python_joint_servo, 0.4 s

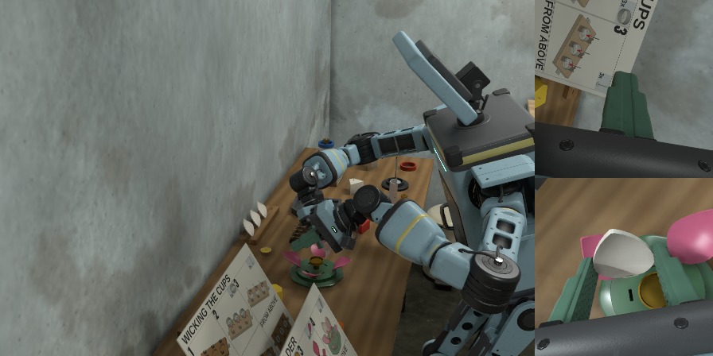R joints 83 34 -76 89 -72 77 -75, 440 -70 123, -36 54 -76, 83 55 0, 51. L joints 92 75 -63 127 -128 64 -37, 531 333 341, 82 -7 -57, 57 -4 82, 0. Torso joints 472. Base. Camera 516 1651 1096, 6 -91 -40, -100 -5 -2
right.servo_j([1.447, 0.585, -1.327, 1.555, -1.251, 1.341, -1.317])
right.gripper.move(0.051)
left.servo_j([1.599, 1.304, -1.096, 2.220, -2.235, 1.118, -0.649])
left.gripper.move(0.000)
torso.move(0.472)
base.move(0.000, 0.000, 0.000)

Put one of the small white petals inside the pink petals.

right.servo_j([1.455, 0.552, -1.333, 1.523, -1.259, 1.345, -1.311])
right.gripper.move(0.042)
left.servo_j([1.599, 1.305, -1.096, 2.218, -2.234, 1.116, -0.650])
